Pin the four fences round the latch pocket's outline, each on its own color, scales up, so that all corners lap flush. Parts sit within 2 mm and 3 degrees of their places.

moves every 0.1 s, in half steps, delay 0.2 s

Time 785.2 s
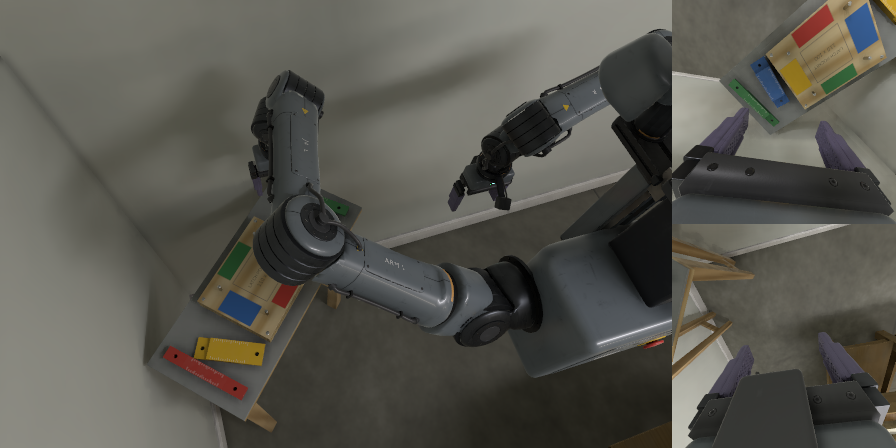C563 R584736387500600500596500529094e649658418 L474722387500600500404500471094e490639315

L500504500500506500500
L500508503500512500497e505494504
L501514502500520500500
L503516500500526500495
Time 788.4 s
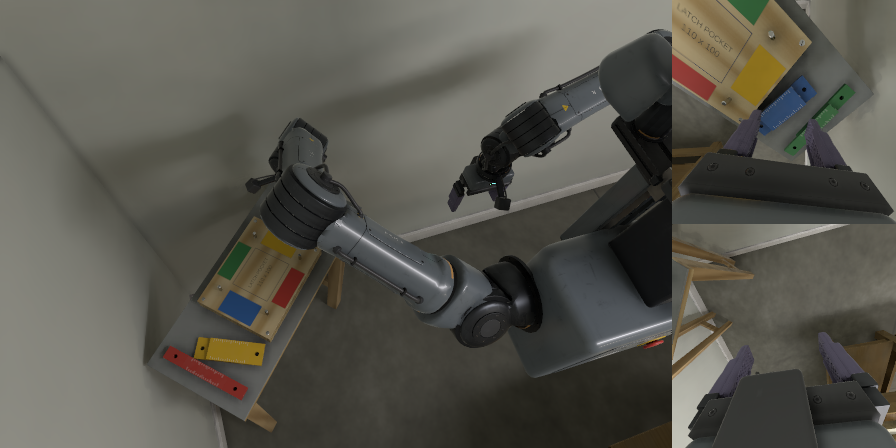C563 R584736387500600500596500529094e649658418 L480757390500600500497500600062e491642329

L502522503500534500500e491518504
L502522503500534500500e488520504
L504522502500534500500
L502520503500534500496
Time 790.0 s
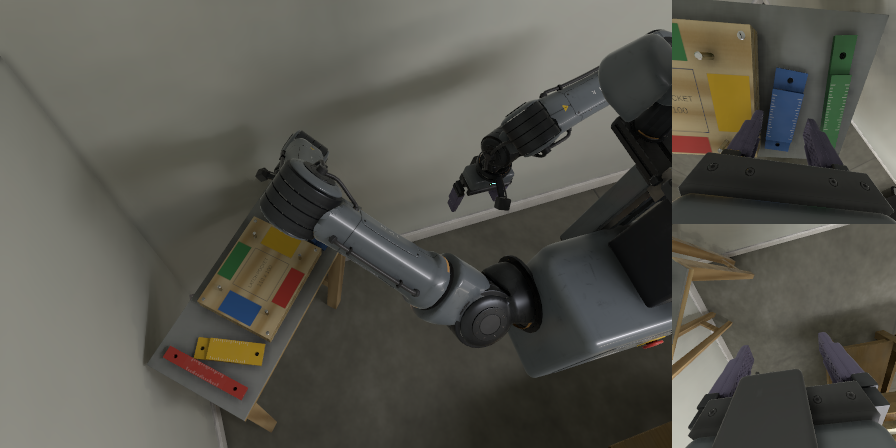C563 R584736387500600500596500529094e649658418 L481768391500600500555500583057e489647335

L500502500500500500506
hold
hold
L500502500
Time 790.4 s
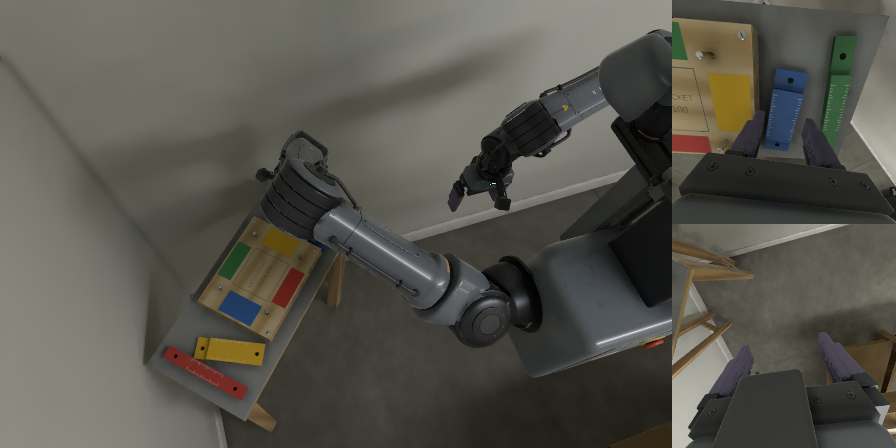C563 R584736387500600500596500529094e649658418 L481768391500600500555500584053e489647335

L500506500
L500510500
L500512500
L500512500
L500510500501502502500
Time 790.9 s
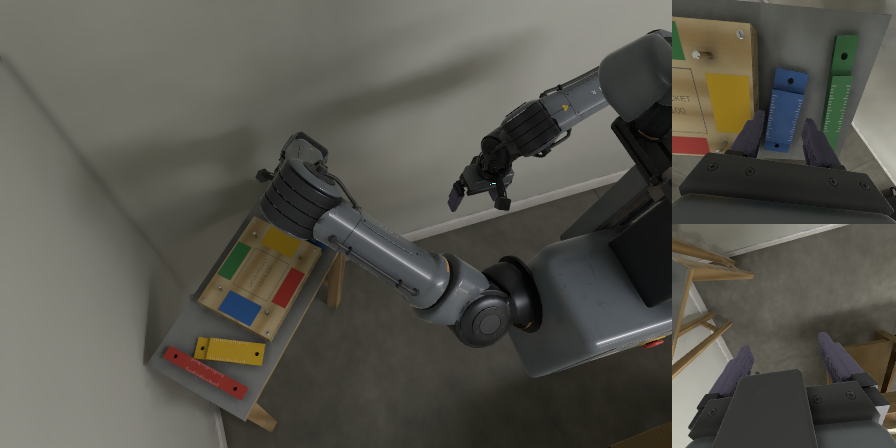C563 R584736387500600500596500529094e649658418 L481769391500600500555500584053e489648336

L500510500
L503512500500500500500
L501512502
L501512502
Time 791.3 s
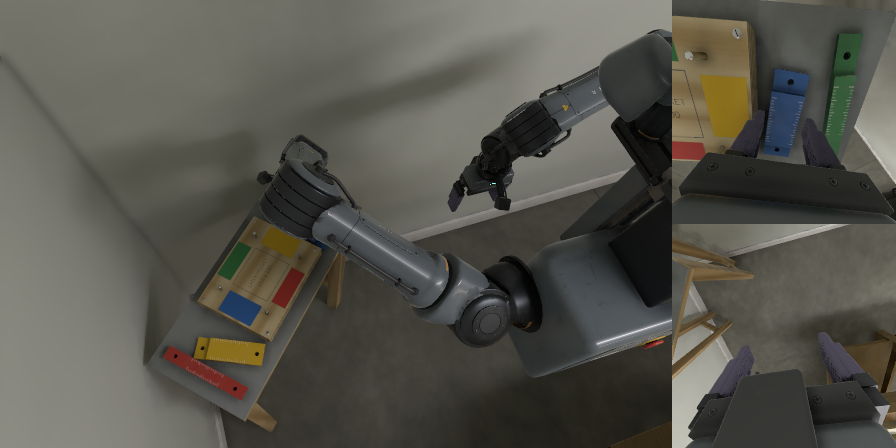C563 R584736387500600500596500529094e649658418 L481772391500600500556500583053e489649337

L500510500
L500510500
L500512500
L500512500
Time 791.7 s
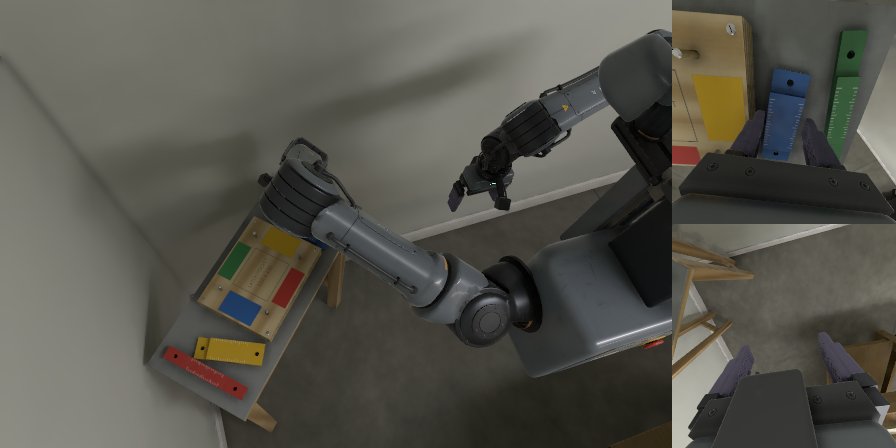C563 R584736387500600500596500529094e649658418 L482774392500600500555500583053e489651338

L500512500
L499512498
L500512500
L498512501
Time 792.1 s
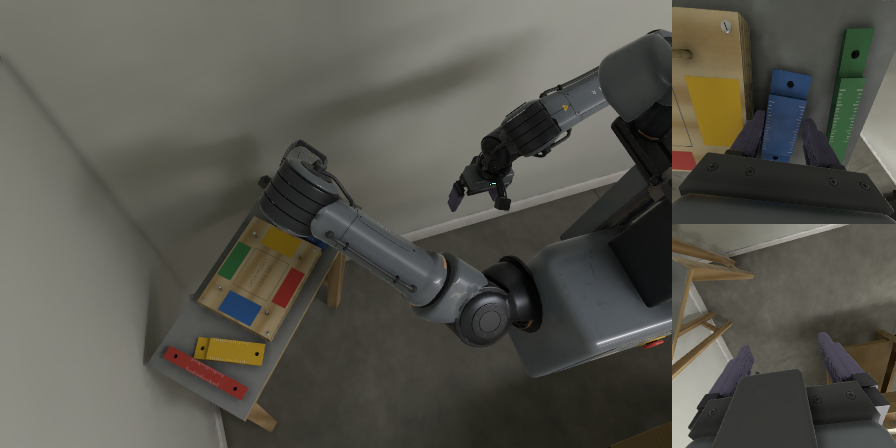C563 R584736387500600500596500529094e649658418 L482777392500600500555500583053e488653339

L498510501
L500510500
L500510500
L500508500
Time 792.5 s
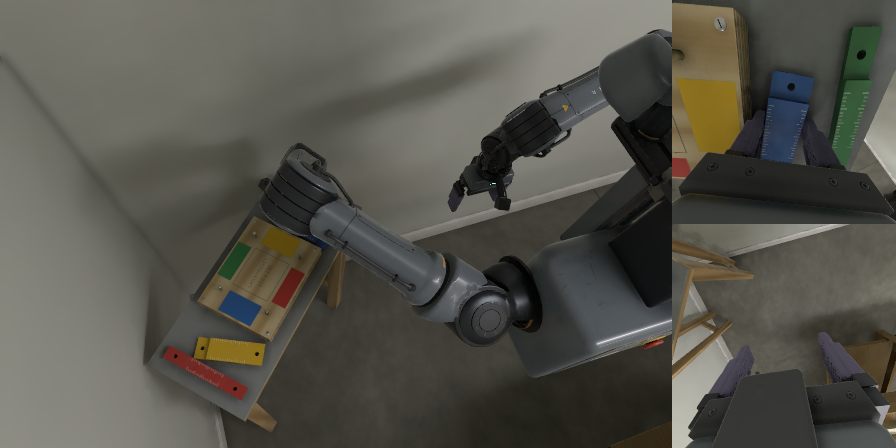C563 R584736387500600500596500529094e649658418 L481779392500600500555500583053e488654340

hold
hold
L500500500500500500460
L500500500500500500460
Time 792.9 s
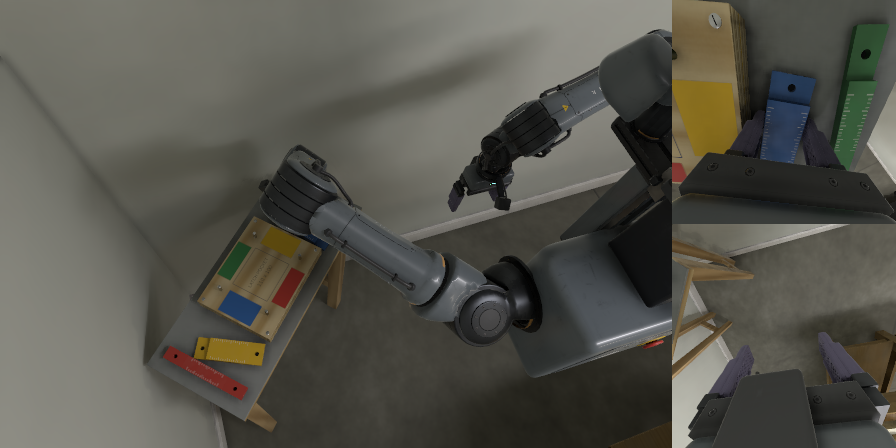C563 R584736387500600500596500529094e649658418 L481781392500600500555500583053e488655341

L500500500500500500460
hold
L500500500500500500490
L500500500500500500490
L500500500500500500490
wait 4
L500488500
L500474500
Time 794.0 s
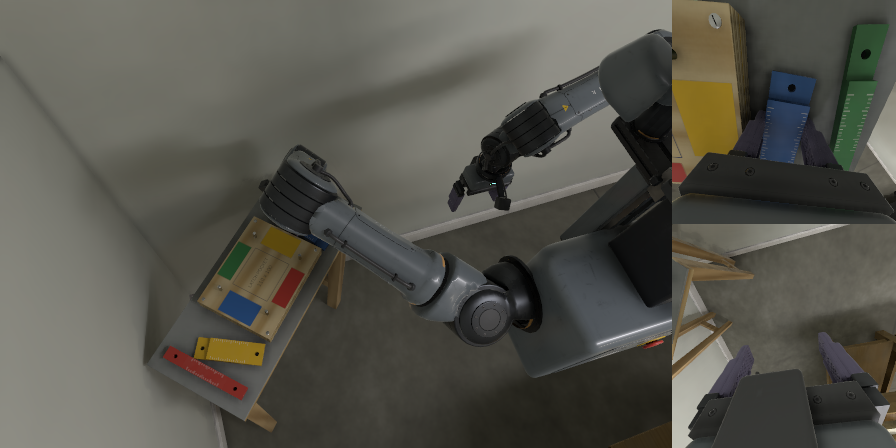C563 R584736387500600500596500529094e649658418 L481781392500600500555500583049e488655341

L500460500
L498450501
L495442496
L493442488
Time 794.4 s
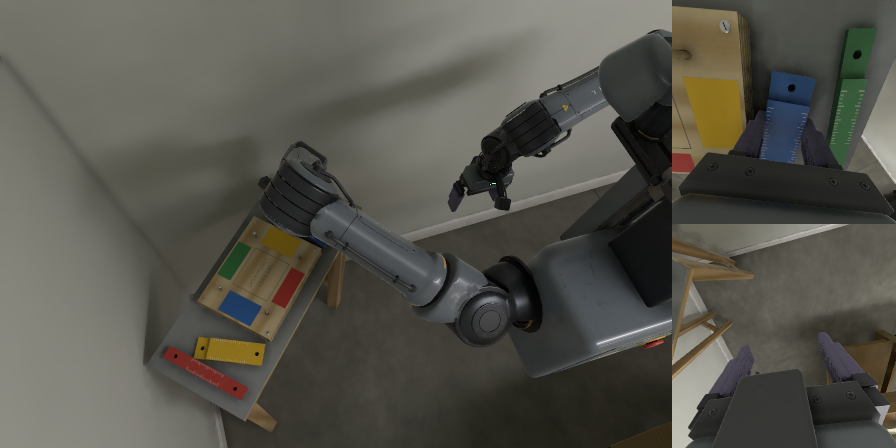C563 R584736387500600500596500529094e649658418 L481776392500600500555500583049e488652338

L486446475499498498500
L478454464
L472470453500498500500
L468486449500496500500
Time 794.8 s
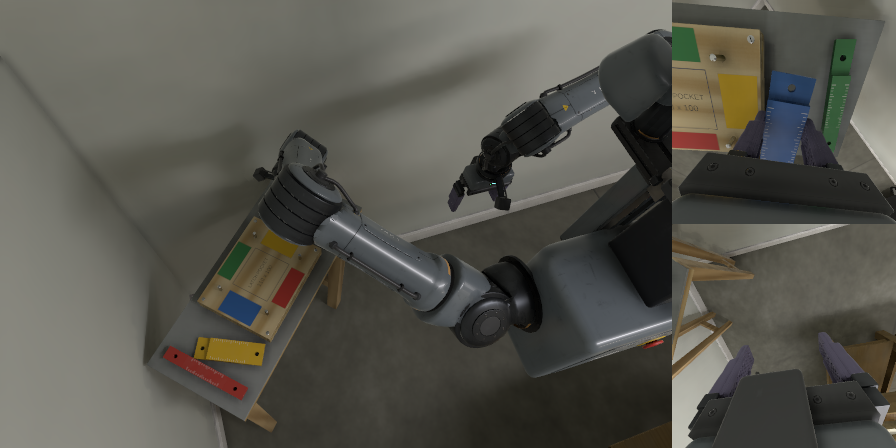C563 R584736387500600500596500529094e649658418 L480764389500600500555500584049e489645331

L466496445
L464498447498496501500
L463498445498496501500
L465498444500496500500
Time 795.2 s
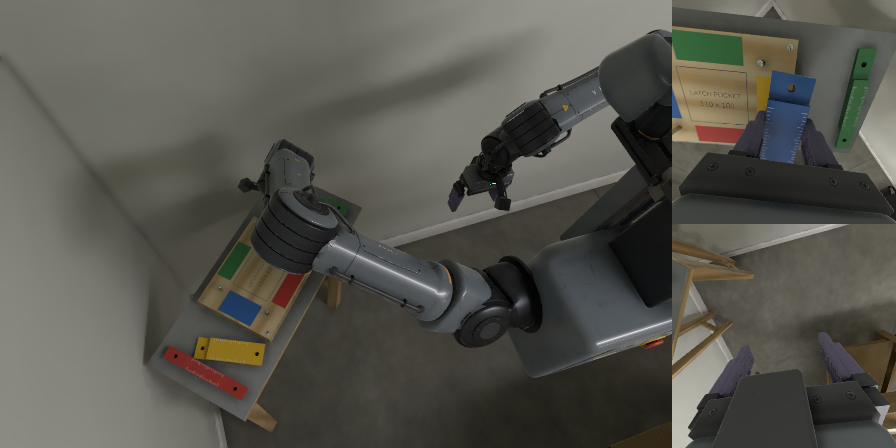C563 R584736387500600500596500529094e649658418 L473759378500600500553500585049e487643319

L465498444
L466500445500498500500
L466500445500496500500
L466500445500496500500
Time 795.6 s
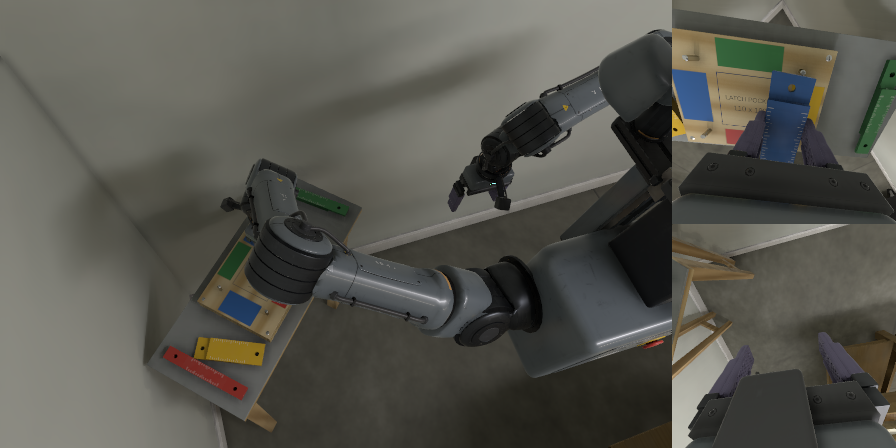C563 R584736387500600500596500529094e649658418 L465759366500600500551500586049e486644309

L465500444498496501500
L465500444498496501500
L465502444500496500500
L463506445500496500500
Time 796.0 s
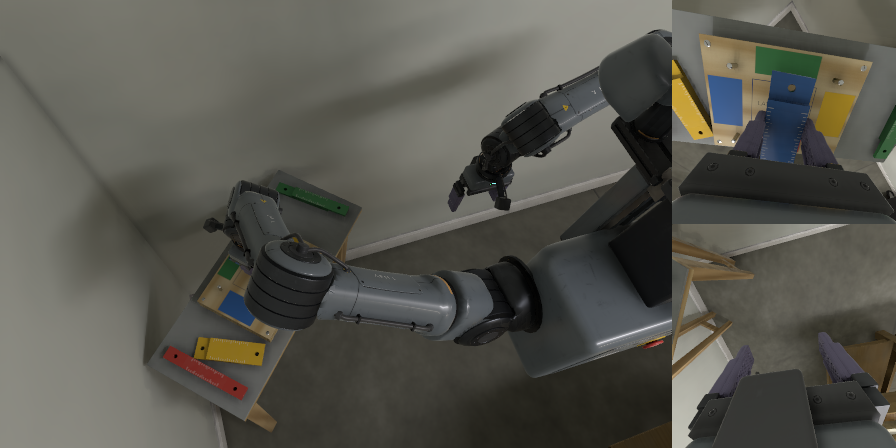C563 R584736387500600500596500529094e649658418 L458759354500600500548500587049e487643301

L469514453
L474524462
R500500500 L481524472500498500500
L486518478
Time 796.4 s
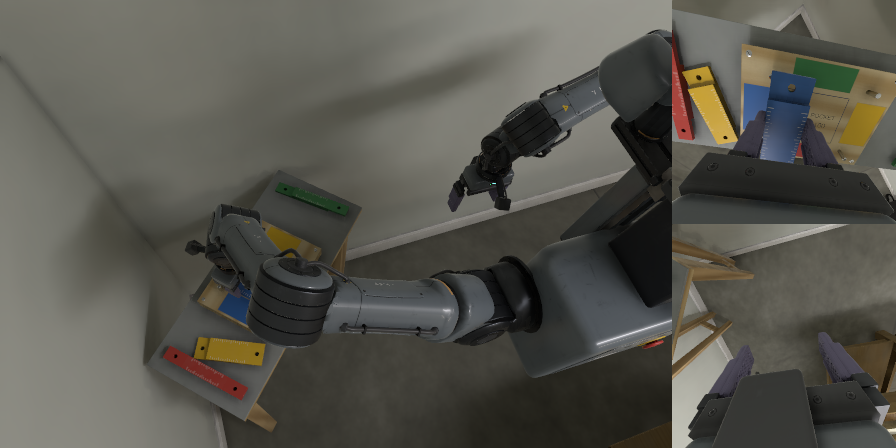C563 R584736387500600500596500529094e649658418 L450761342500600500546500589049e488643295

hold
L499502498
hold
hold
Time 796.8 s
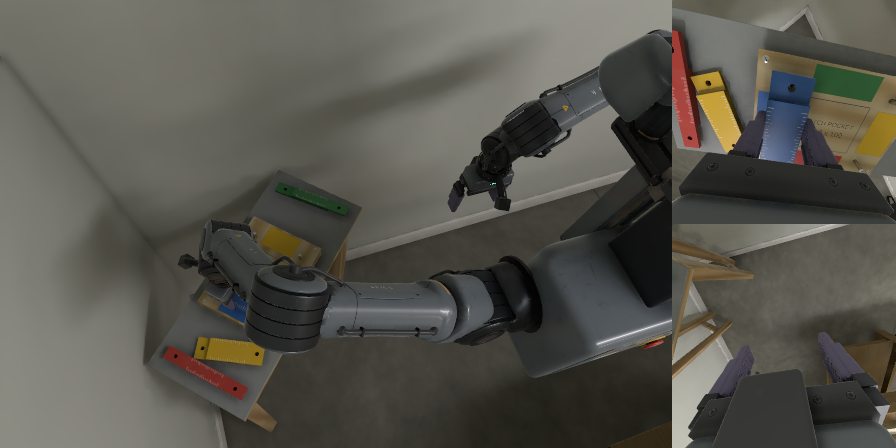C563 R584736387500600500596500529094e649658418 L447765337500600500545500589049e486646294

L500500500
L500502500
L500504500
L498506501
L498506501
L500506500
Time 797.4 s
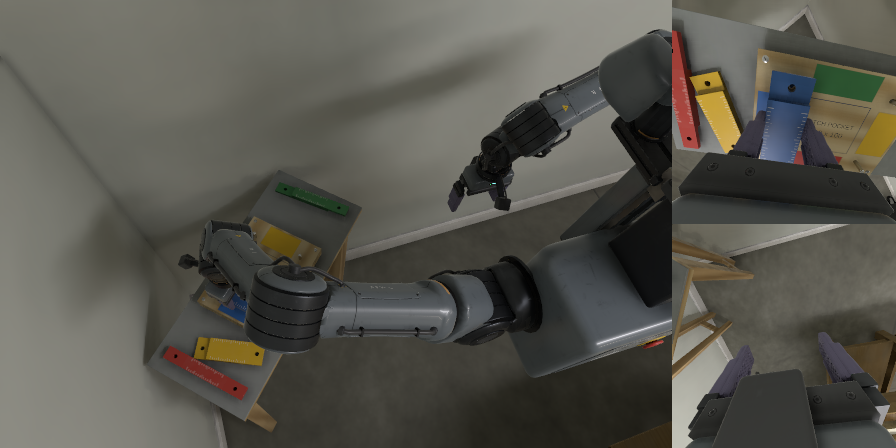C563 R584736387500600500596500529094e649658418 L447765337500600500545500589049e486646294

L500506500
L500506500
L500506500
L500508500
